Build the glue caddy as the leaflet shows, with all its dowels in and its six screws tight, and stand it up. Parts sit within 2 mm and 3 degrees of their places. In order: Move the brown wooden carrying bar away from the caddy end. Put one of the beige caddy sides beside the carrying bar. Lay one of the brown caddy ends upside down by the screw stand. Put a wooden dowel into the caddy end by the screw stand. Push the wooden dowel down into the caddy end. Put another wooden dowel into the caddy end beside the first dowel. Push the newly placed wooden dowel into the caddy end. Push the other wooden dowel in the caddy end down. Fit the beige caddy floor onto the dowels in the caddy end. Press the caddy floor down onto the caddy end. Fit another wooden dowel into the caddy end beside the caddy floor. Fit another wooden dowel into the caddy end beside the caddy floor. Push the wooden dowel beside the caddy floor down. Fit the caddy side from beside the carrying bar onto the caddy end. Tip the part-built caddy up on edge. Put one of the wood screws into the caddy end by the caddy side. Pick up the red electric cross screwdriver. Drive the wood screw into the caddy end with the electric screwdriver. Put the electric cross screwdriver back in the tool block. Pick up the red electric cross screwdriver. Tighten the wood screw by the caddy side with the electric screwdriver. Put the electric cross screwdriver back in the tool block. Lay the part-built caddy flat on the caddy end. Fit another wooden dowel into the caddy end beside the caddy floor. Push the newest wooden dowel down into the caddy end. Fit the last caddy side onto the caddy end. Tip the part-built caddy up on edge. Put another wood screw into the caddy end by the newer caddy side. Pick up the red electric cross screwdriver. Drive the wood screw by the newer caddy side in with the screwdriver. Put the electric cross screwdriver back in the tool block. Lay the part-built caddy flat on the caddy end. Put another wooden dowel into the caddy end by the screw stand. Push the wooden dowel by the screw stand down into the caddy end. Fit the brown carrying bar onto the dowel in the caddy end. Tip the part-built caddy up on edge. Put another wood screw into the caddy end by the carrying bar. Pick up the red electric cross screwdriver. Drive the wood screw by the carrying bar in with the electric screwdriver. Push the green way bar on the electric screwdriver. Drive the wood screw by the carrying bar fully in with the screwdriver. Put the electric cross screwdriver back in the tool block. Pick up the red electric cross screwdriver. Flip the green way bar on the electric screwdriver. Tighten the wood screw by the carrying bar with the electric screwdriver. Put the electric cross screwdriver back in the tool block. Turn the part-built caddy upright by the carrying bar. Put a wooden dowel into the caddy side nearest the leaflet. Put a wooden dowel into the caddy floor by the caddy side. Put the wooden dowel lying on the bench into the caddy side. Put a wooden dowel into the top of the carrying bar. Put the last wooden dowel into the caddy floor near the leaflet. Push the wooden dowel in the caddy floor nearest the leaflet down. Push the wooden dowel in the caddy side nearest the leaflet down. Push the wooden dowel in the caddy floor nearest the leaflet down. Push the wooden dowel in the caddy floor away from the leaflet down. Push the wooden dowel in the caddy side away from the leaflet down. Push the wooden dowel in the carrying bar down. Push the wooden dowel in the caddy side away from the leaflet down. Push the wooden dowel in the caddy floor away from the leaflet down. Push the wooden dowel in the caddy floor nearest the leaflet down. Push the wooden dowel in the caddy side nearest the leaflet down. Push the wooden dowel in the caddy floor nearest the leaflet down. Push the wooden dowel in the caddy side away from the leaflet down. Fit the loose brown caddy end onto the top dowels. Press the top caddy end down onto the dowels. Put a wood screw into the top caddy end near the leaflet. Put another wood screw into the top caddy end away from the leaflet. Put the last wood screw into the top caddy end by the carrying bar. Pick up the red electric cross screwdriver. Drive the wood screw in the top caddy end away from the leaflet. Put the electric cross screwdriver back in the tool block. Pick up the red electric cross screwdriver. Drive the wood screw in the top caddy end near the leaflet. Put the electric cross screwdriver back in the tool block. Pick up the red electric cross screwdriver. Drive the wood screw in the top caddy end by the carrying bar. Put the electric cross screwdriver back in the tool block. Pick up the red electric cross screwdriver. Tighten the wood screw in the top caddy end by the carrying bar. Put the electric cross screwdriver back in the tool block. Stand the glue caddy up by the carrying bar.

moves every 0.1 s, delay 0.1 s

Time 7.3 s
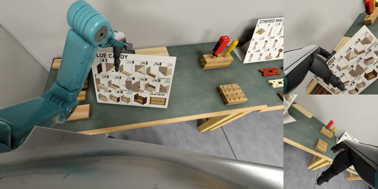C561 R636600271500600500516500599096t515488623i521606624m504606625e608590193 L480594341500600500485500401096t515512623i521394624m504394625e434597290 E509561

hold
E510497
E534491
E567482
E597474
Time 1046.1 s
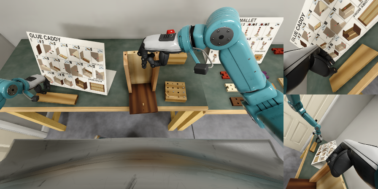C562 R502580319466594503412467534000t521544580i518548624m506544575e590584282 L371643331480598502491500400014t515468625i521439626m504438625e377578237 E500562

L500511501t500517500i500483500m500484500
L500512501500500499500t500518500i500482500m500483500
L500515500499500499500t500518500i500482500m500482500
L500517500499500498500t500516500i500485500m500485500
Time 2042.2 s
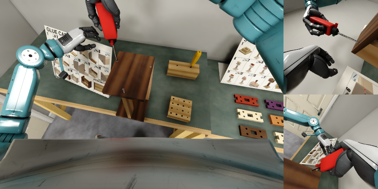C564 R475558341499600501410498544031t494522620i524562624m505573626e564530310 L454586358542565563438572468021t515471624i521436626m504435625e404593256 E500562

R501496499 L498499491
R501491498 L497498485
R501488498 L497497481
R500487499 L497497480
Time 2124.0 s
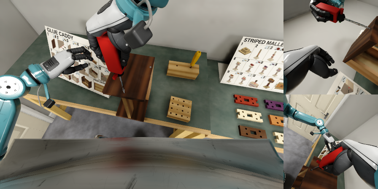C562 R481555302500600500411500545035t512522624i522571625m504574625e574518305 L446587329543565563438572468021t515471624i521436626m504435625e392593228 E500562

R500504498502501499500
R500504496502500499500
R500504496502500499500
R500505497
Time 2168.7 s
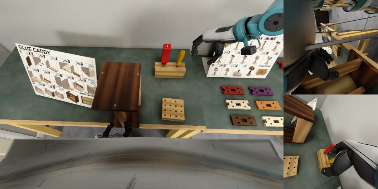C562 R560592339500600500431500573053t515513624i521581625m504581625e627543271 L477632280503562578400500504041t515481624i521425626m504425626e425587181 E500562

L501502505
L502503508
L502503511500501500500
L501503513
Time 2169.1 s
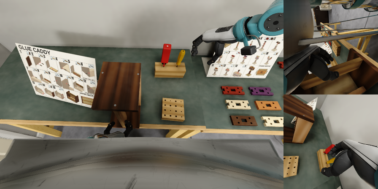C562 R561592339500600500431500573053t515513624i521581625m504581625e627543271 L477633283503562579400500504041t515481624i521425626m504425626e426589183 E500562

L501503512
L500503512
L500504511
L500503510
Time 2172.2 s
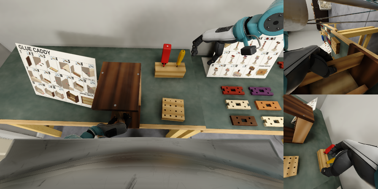C562 R561592339500600500431500573053t515513624i521581625m504581625e627543271 L478635292504562579400500504011t515466623i521440625m505440625e424597192 E500562

L500498502
L500496504
L500493507499499500500
L500489511499499500500
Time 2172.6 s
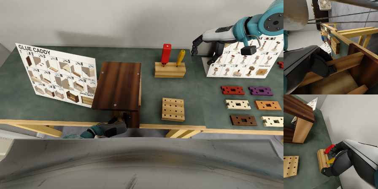C562 R561592339500600500431500573053t515513624i521581625m504581625e627543271 L478634292503563578400500505011t516466623i521440625m505440625e425597193 E500562

L500488513499500500500
L500486514498500500500e501510516
L500485515498499500500e497511520
L501483517498499500500e500511522
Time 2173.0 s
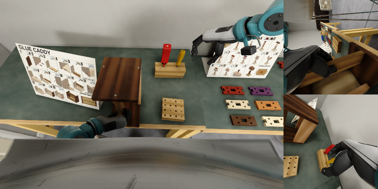C562 R561592339500600500431500573053t515513624i521581625m504581625e627543271 L478629297503566575400500504011t516466623i521440625m505440625e426601199 E500562

L501482517498500500500e504512524
L501482519498500500500e500512529
L501483519497500500500e495512534
L501484521497499500500e498511535
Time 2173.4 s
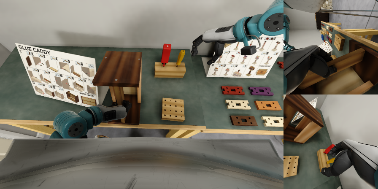C562 R560592339500600500431500573053t515513624i521581625m504581625e627543271 L478623304503570572400500505011t516466623i521440625m505440625e425606211 E500562

L502485522498499500500e504509534
L501487522498500500500
L501489521497500500500e499505535
L501490522497500500500e494502537
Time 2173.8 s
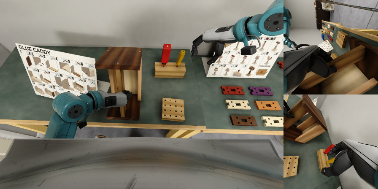C562 R561592339500600500431500573053t515513624i521581625m504581625e627543271 L479617314503573568400500504011t515466623i521440625m505440625e426610227 E500562

L501491523497500500500e496501536
L501492523497500500500
L501494523497499501500
L501494524496499501500
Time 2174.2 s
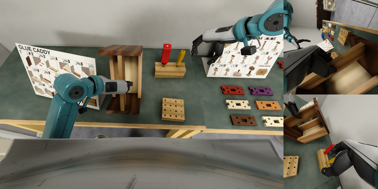C562 R561592339500600500431500573053t515513624i521581625m504581625e627543271 L479613323503577564400500504011t515466623i520440625m505440625e426610242 E500562

L501495525494500500500e500493537
L501496526493500500500e494490538
L500498525492500501500
L500499524492500501500
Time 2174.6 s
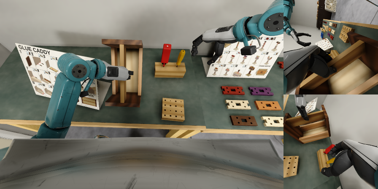C562 R560592339500600500431500573053t515513624i521581625m504581625e627543271 L480612333502582557400500504011t515466623i520440625m505440625e425607254 E500562

L500500523493500501500
L501501522493500500500e501487528
L501501522492500500500e497484529
L501502523492500501500e501484528
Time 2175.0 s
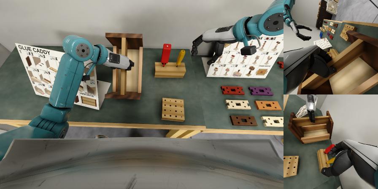C562 R560592339500600500431501573053t515513624i521581625m504581625e627543270 L480612345502589545400500504011t515466623i520440625m505440625e426600272 E500562

L501502523492500501500e506484526
L501503522493500501500e503483524
L499504521494500500500e499481523
L499500520495500500500e501482521
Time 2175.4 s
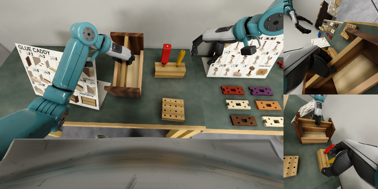C562 R562590341500600500432501573053t515513624i521581625m504581625e628541272 L482612356501594534400499505011t515466623i521440625m505439625e429592284 E500562

L502493518496500499500e502480521
L505492516496500499500e501480520
L503498516497499500500e500481518
L500495515498499500500e501483515
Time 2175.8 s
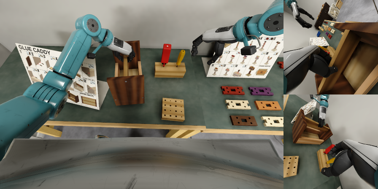C562 R561592339500600500431501573053t515513624i521581625m504581625e627543271 L481617361501597525400500504011t519467624i520440625m505442624e428585291 E500562

L499494513499500500500e502485512
L500495509499500500500e504488511
L501497508499500500500e506490509
L502496508499500500500e507491508
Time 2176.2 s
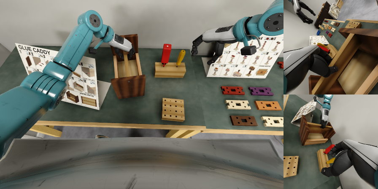C562 R561592339500600500431501573053t515513624i521581625m504581625e627543270 L480618366500597524400499504011t520467624i520440625m505442624e429581294 E500562

L502497507499500500500e508491508
L501497507499500500500e507490508
L500499508499500500500e507490508
L501499507e508491507
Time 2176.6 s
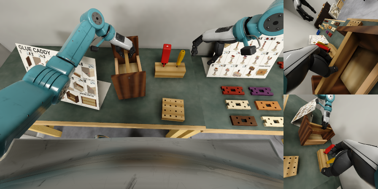C562 R560592339500600500431501573053t515513624i521581625m504581625e627544270 L481620370500598521400500504010t520467624i520440625m505442624e434577297 E500562

L501498506499500500500e507491506
L502496504e506491506
L501498504e505493506
L500499504e505493505
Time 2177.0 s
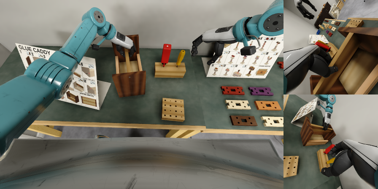C562 R561592339500600500431501573053t515513624i521581625m504581625e627543270 L481621372501598520400500504010t520467624i520440625m505442624e436574299 E500562

L499500503499500500500e505493504
L499501503e505494504
L499503503e504495504
L499503503e503497503
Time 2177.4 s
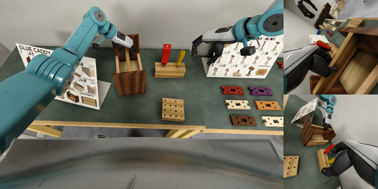C562 R561592339500600500431500573053t515513624i521581625m504581625e627544271 L481621374501598520400500504010t520467624i520440625m505442624e438572301 E500562

L499504501e502498502
Le501500501
hold
hold
L499509501t500476490i500516493m500506497
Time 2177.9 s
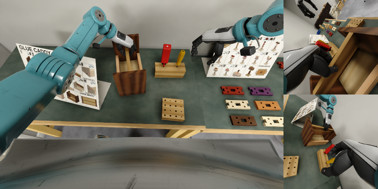C562 R561592339500600500431500573053t515513624i521581625m504581625e627544271 L481621374501598520400500504010t520467624i520440625m505442624e439571302 E500562

Lt500499500i500501500m500501500
Lt500501500i500499500m500499500
Lt499501500i499498500m500498500
Lt499501499i500498500m500498500
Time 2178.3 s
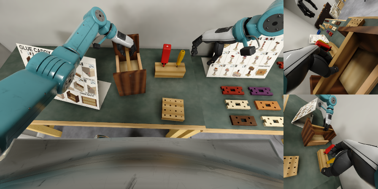C562 R561592340500600500431500573053t515513624i521581625m504581625e627544271 L482622376501598520400500504014t521469624i520439625m505441624e440570302 E500562

Lt499501499i500497500m500497500
Lt497506500i500494500m500494501
Lt496505501i501495500m499494501
Lt496503501i501498500
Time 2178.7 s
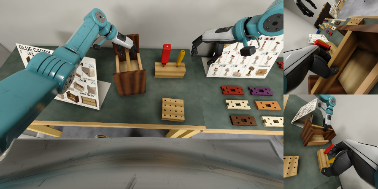C562 R561592339500600500431500573053t515513624i521581625m504581625e627544271 L481623375501598520400500504023t519473624i520434625m505436625e440570302 E500562

hold
Lt499505500i500495500m500493500
Lt499508500i500491500m500490500
hold
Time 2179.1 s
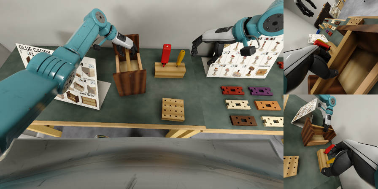C562 R561592339500600500431500573053t515513624i521581625m504581625e627544271 L481623374501598519400500504035t515478624i521428625m505428625e440570302 E500562

hold
hold
hold
L500497499t500501500i500499500m500499500
L500492497
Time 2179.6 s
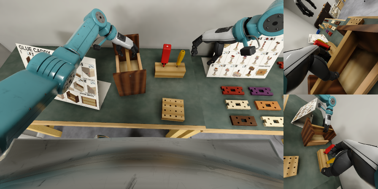C562 R561592339500600500431500573053t515513624i521581625m504581625e627544271 L481623374501598519400500504044t515482624i521424625m504424625e439571301 E500562

L500487496t500502500i500498500m500498500
L500483496t500502500
L501480495t500503500i500497500m500497500
L501479493
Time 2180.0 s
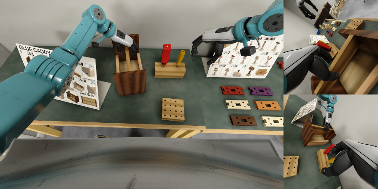C562 R561592339500600500431500573053t515513624i521581625m504581625e627544271 L481617373501598520400500504047t515484624i521422625m504422625e436572300 E500562

L501480491t500505500i500496500m500496500
L501482489499500500500
L502483486t500505500i500496500m500496500
L502483483t500504500i500496500m500496500e487507495
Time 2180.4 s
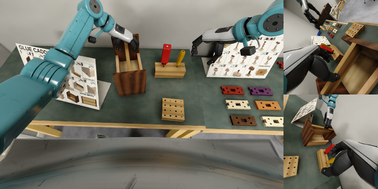C562 R561592339500600500431500573053t515513624i521581625m504581625e627544271 L482610369501598519400500504055t515488624i521418625m504418625e434574299 E500562

L502484481t500504500i500496500m500496500
L502485480t500505500i500495500m500495500
L503485481i500496500
L502486482t500506500i500494500m500495500
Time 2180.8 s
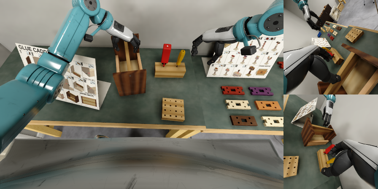C562 R560592339500600500431500573053t515513624i521581625m504581625e627543271 L483601360500598519400500504067t515494624i521412625m504412625e428577296 E500562

L502486482i500496500m500496500
L501487481t500506500i500495500m500494500
L501488481i500496500
L500487481t501506500i500494500m500494500
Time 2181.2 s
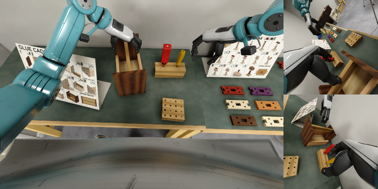C562 R561592339500600500431500573053t515513624i521581625m504581625e627543271 L484596353501598519400500504077t515499624i521407625m504407625e426579295 E500562

L500486484
L501488488t500504500i500496500m500496500
L501491491t500503500i500497500m500497500
L501494493
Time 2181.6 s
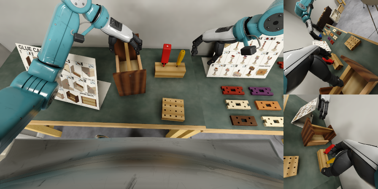C562 R561592339500600500431500573053t515513624i521581625m504581625e627543271 L484590346501598519400500504091t515506624i521400625m504401625e424580293 E500562

L501497496
Lm500499500
hold
hold
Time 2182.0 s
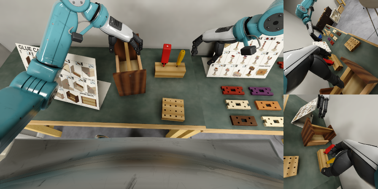C562 R561592339500600500431500573053t515513624i521581625m504581625e627543271 L484589344501598519400500504094t515508624i521399625m504399625e423580293 E500562

hold
hold
hold
hold
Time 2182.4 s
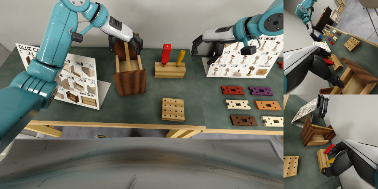C562 R561592339500600500431500573053t515513624i521581625m504581625e627543271 L484589344501598519400500504094t515508624i521399625m504399625e424580293 E500562

hold
hold
